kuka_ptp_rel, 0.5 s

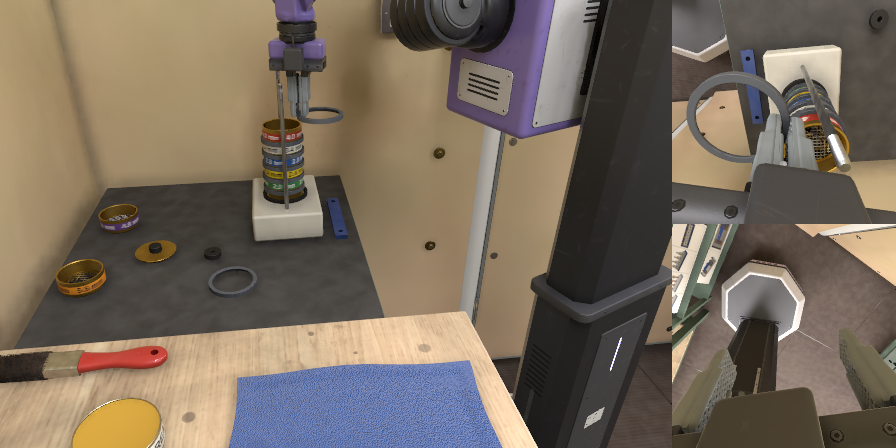R joints 155 31 56 136 -23 -74 77, 290 -80 1126, 0 0 -100, 34 -94 0, 94. L joints 164 -11 -18 136 35 -42 118, 347 324 1043, -2 2 -100, 60 80 0, 7. Torso joints 825. Base. Camera -528 729 1339, 76 -42 -49, -48 -88 -1

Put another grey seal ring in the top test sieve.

R: PTP_REL {A1 0.18, A2 0.23, A3 -0.01, A4 0.26, A5 -0.01, A6 0.01, A7 0.05}
L: PTP_REL {A1 -11.40, A2 6.85, A3 -3.42, A4 -15.28, A5 -2.00, A6 -1.72, A7 -3.81}
L: GRIP(6.1)
